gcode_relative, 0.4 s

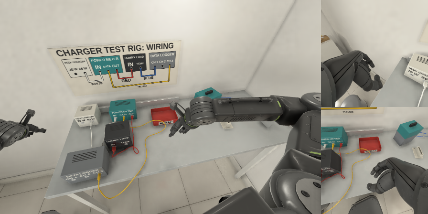R 398 -196 225, 3 58 -81, 64 -64 -43, 24, tips 13 21 104, 20 58 105, 5 57 105, -8 34 55, -18 32 50. L 665 338 197, 38 -33 -86, -64 -77 1, 14, tips 14 -21 91, 14 -58 92, 5 -37 63, -8 -34 56, -18 -33 50. Base. Head -23 43. Camera 130 -27 665, 67 -29 -68, -39 -92 0

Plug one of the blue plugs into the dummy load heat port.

T1 G91 G1 X0.1 Y-0.6 Z-0.1 A0.1 B0.0 C0.0 S24.1
T2 G91 G1 X0.1 Y-0.6 Z0.2 A0.0 B0.0 C0.0 S14.3
M100 (base) 12.8 -69.8 -11.5
